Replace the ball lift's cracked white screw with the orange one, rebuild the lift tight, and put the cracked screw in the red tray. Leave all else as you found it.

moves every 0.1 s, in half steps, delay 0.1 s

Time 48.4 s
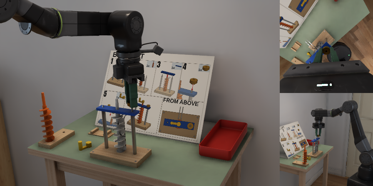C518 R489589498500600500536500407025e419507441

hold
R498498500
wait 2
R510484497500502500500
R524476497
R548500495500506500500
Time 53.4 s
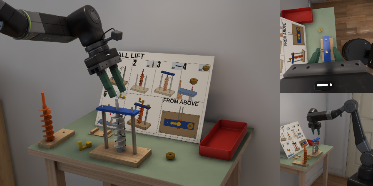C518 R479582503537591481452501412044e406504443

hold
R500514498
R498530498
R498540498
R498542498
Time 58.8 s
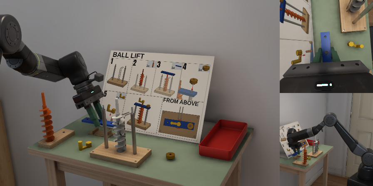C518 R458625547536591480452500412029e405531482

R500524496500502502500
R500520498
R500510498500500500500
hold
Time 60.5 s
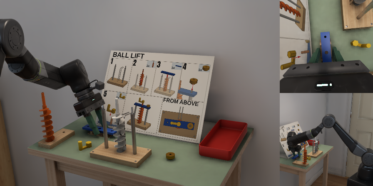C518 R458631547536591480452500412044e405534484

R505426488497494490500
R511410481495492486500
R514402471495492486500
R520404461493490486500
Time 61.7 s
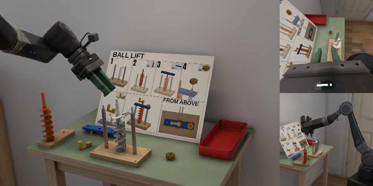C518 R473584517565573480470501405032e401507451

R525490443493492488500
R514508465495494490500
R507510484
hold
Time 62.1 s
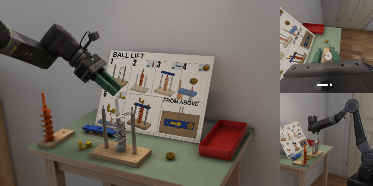C518 R479581504573566482476500403032e400502442

hold
hold
R498518498
R498538498
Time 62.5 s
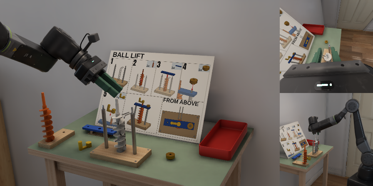C518 R480582504573566482476500403032e400502441

R500544498
R500540500
R500534498
R500526498
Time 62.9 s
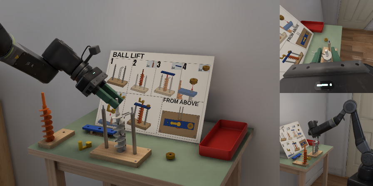C518 R480591504573566482476500403032e402504445

R500514498
hold
hold
R498498496500500500468
hold
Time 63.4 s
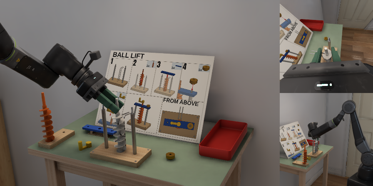C518 R480594504573566482476500403032e403505447

R500498498
hold
hold
hold
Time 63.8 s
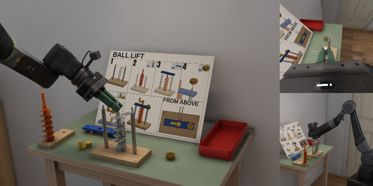C518 R480594504573566482476500403008e403505447

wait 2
R498488498
R498476498
R498466494
R495462490
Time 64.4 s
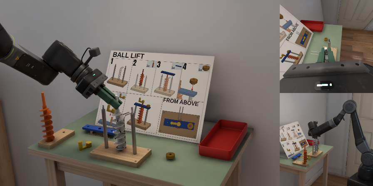C518 R479591504573566482476500403008e402504446

R495464490
R495472490
R498484494
hold
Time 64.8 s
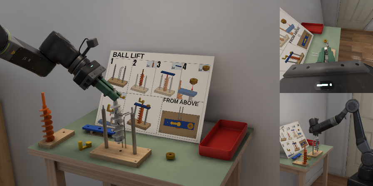C518 R479584502573566482476500403008e400502442

hold
hold
R500476496
R500450494
R503424488502502502500
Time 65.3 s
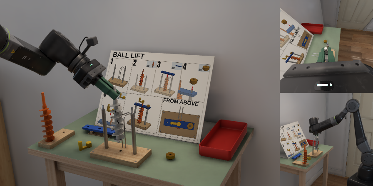C518 R479582502573566482476500403008e400502440

R509408481506506502500
R514404467510510503500
R522410455514512505500
R533426438521516509500
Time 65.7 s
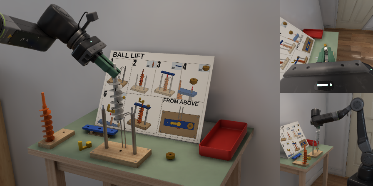C518 R480564498571568482472504404008e398499432

R544442430525522511500
R565456446529526512500
R583466473531528514500
R594474499531528514500
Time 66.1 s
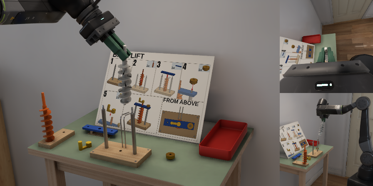C518 R491550485562577485456518412008e398497423

R599478513531528512500
R599482523531526510500
R598484529529524510500
R596490533529526512500
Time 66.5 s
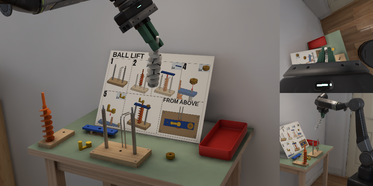C518 R512546487551586492436531430008e412502433

R596500535533528512500
R594514535537530514500
R588530533539532516500
R578552530541534516500
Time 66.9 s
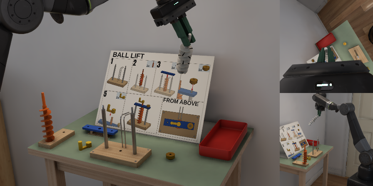C518 R534547495540591504420538454008e434515445

R568568528543534516500
R551580523541534516500
R537590518539532516500
R523596515537530516500
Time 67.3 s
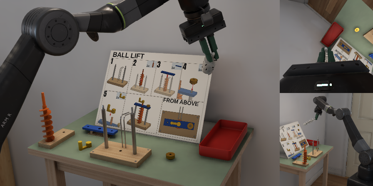C518 R550562501532592523407535488008e449526448

R513598509533528514500
R506600508531526512500
R500600506529526512500
R496602502529524512500
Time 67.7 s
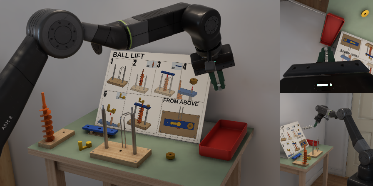C518 R554584504528587540404523517008e452527444

R496602502529524510500
R496598502527522511500
R496590502523520511500
R498568500519516509500
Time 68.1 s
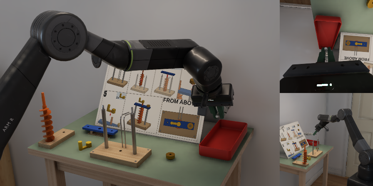C518 R554607505529580553408509538008e454528443

R498544500512512505500
R498520500506506502500
hold
hold
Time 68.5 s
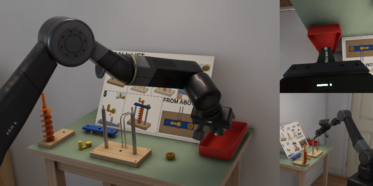C518 R554619505531576558412500547008e457531443

R496498500
hold
R498508500
R500526500502498500500
R500540502
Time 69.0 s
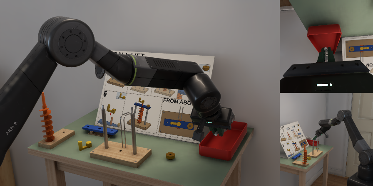C518 R554619505531576558412500547008e458531443

R500542500500498500500
R498536500
R498526498
R498516498
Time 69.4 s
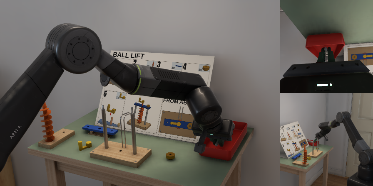C518 R555628505530575558411500546008e461535444

hold
hold
R498498500500500500524
hold
hold
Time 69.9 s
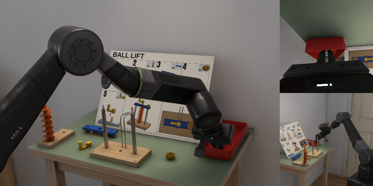C518 R555631505530575559411500546008e462536444

hold
hold
R498498500
hold
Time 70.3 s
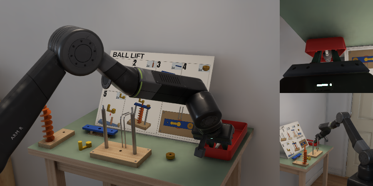C518 R555631505530575559411500546032e462536444

hold
hold
hold
R496496500
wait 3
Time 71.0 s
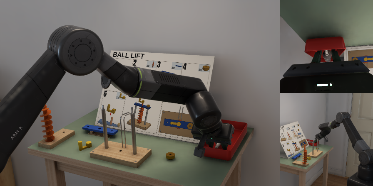C518 R554630505530575559411500546032e461536444

R496478500494494496500
R492454500489486491500
R482430503485476485500
R470418504479468481500
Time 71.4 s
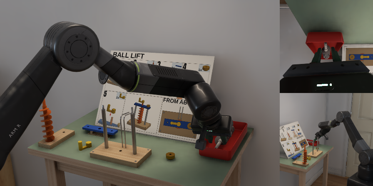C518 R553624506529577557408506539032e460534444

R452416507475464477500
R438422509475462477500
R427430512475462477500
R419440512475462477500
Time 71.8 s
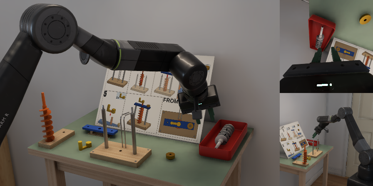C518 R543606507528582550404527509032e449524443

R413450515475464477500
R409458517477466479500
R405464517477466481500
R405468515477468481500
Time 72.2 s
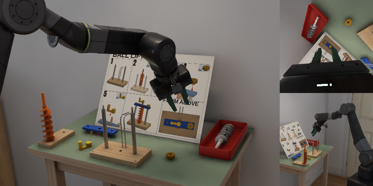C518 R523596511529586542412541477032e433513442

R405474515479468481500
R403478517479468481500
R403478517479470483500
R403478517481470483500
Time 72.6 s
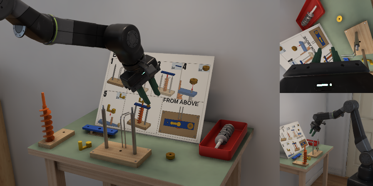C518 R502590515532588535428547449032e418506439

R403480517481470483500
R403480517481470483500
R403480517479470481500
R403480515479470481500
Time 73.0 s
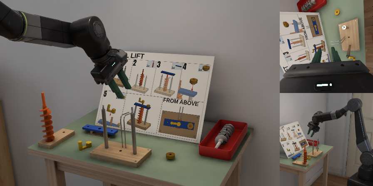C518 R481586519537588529449546428032e406501436

R403480515481470483500
R405480517481470483500
R405480517479470483500
R405480517479468483500
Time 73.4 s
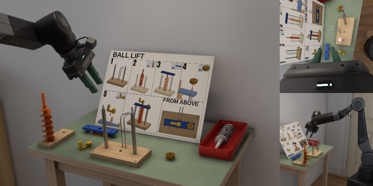C518 R459582523544586525474539412032e396499432

R405484517479468483500
R403486517479468481500
R403488517479466481500
R405494517477466481500
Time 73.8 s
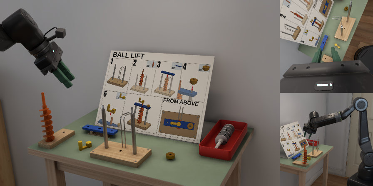C518 R438578527550583522502525403032e389498431

R411504517477464479500
R421514516477464479500
R447522511481472485500
R472526506487482491500
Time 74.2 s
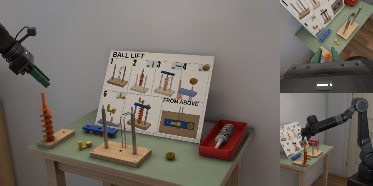C518 R419580531557579522530505405032e383498433

R490516501494490494500
hold
R502500498
hold
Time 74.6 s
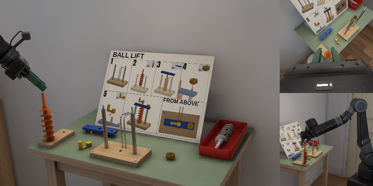C518 R417583532559578522536499407032e382499436

hold
hold
R502498498
R504500496
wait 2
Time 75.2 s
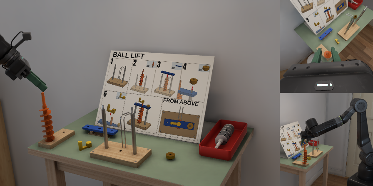C518 R417583532559578522536500407032e382499436

hold
R502518498
R502536498
R502542498
R502538498
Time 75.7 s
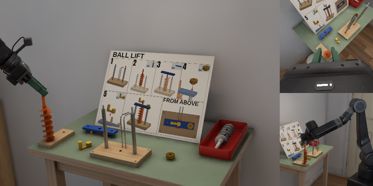C518 R417588532559578522536500407032e382500437

R502534496
R500526496
R500514498
hold
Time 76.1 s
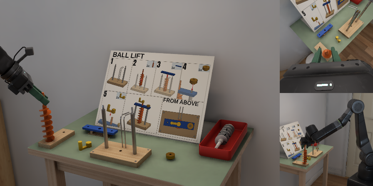C518 R417595531559578522536500407032e382501441

hold
R502498498500500502468
hold
hold
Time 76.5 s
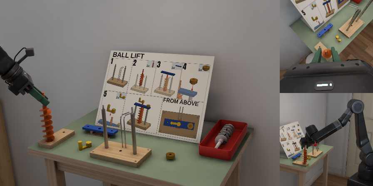C518 R417595532558578522536500407032e382501441

hold
hold
hold
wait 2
R500488498
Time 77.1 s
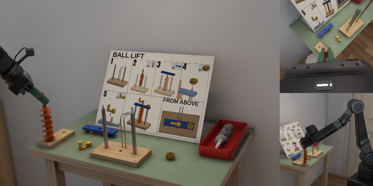C518 R417595532558578522536500407008e382501441

R500478498
R500470498
R500468498
R502468498
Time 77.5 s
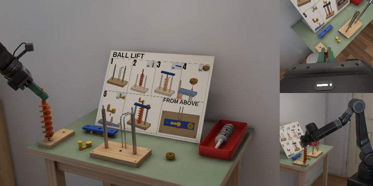C518 R417591532558578522536500407008e382500439

R502474498
R500484498
R500494498
hold
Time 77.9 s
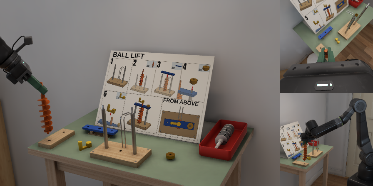C518 R417586531558578522536500407008e382500437

hold
R513496479
R528496456
R544496433
R554496419
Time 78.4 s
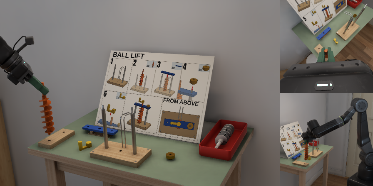C518 R420586527558578522536500407008e383498433

R559496411
R563498410500500498500
R572500420
R583500435
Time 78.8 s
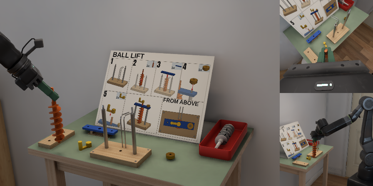C518 R433586509558578523536500407008e387495417

R594500461
R603500482
R608500494
R608500498
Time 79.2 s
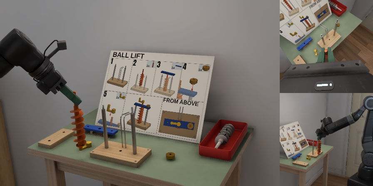C518 R453586499558578523536500407008e389495413

R600502505
R589504511
R561508525
R534512534
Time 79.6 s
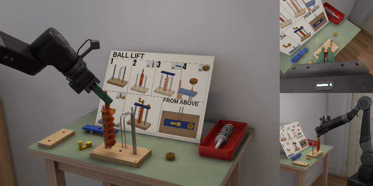C518 R475587499558578522536500407008e395496421

R515516527
R507520514
R500512504
hold
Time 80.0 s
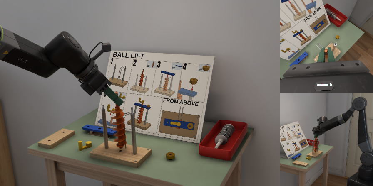C518 R480591505559578522536500407008e400498428

hold
hold
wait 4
R498502500
R498506500
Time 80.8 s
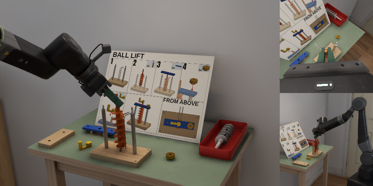C518 R480591505558578522536500407008e400498429

R498508498
R500508498
R500510498
R500510498
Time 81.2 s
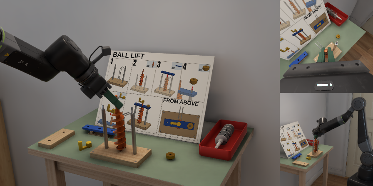C518 R480593505558578522536500407008e400498430

R500510498
R498506498
R498502500
hold
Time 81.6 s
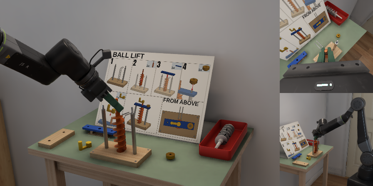C518 R480595505559578522536500407008e401499431

hold
R500498498500500500500
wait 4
R498500500500500500524
hold
